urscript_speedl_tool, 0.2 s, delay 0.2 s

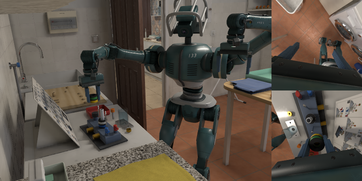R -227 384 1099, 0 100 0, -85 0 -52, 41. L 417 254 1023, 0 100 0, -85 0 53, 110. Base. Camera 1411, -1 30 95, 100 5 0

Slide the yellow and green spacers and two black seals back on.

speedl(in_tool([0.068, -0.016, 0.022, 0.00, 0.00, 0.00]), a=5) # right
rq_move(185) # right
speedl(in_tool([0.000, 0.000, 0.000, 0.00, 0.00, 0.00]), a=5) # left
rq_move(0) # left
set_base([0.000, 0.000, 0.00])
